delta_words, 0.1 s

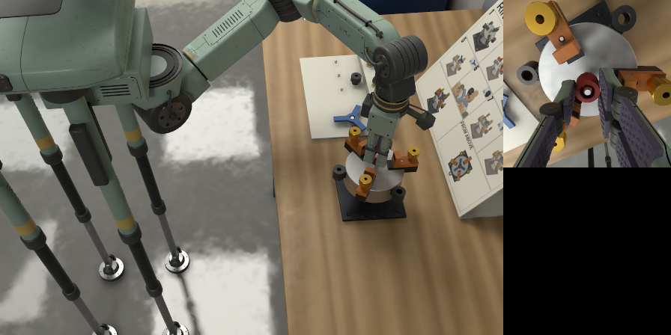R 227 858 699, 0 100 1, -45 1 -89, 23. Base. Camera 1009, -3 79 61, 100 4 0

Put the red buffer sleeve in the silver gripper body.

R down 13 tipaway 0 close 10
